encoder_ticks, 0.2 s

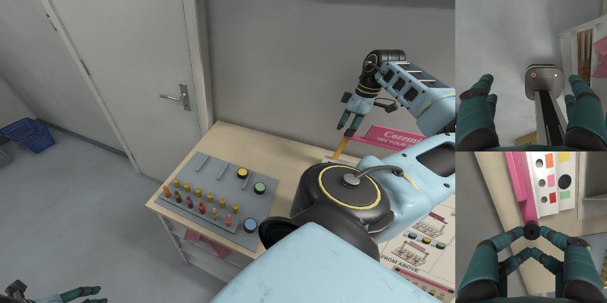R joints 85 125 -82 75 -88 95 36, 109 -726 219, 0 1 -100, -6 100 1, 19, tips 19 -17 130, 19 19 131, -19 5 125, -19 -5 126. L joints 49 47 -67 119 -118 95 -25, 383 149 62, 0 0 -100, 0 -100 0, 112, tips 19 66 131, 19 -66 131, -19 -66 131, -19 66 131. Torso joints 760. Base. Head -50 45. Camera 103 -65 613, 45 -55 -70, -77 -64 0
3020,3476,1119,2904,1043,3131,2462,19,19,-17,130,19,19,131,-19,5,125,-19,-5,126,2603,2578,1283,3401,704,3129,1769,112,19,66,131,19,-66,131,-19,-66,131,-19,66,131,760,0,0,2048,1475,2555

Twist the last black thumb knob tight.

3007,3458,1120,2861,1048,3123,2846,4,19,4,121,19,-16,113,-19,-13,115,-19,13,116,2601,2578,1282,3400,703,3127,1768,112,19,66,131,19,-66,131,-19,-66,131,-19,66,131,761,0,0,2048,1474,2555
